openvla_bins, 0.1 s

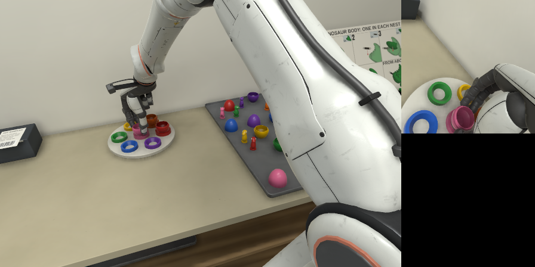R -216 -29 916, 7 84 54, -58 -41 70, 42, tips 21 34 176, 33 97 178, 9 97 178, -14 61 80, -31 59 72. Base. Camera 521, -6 -84 -55

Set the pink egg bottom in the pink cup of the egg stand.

128 129 129 128 128 128 51 128 128 128 128 128 128 128 128 128 128 128 128 128 128 128 128 128 128
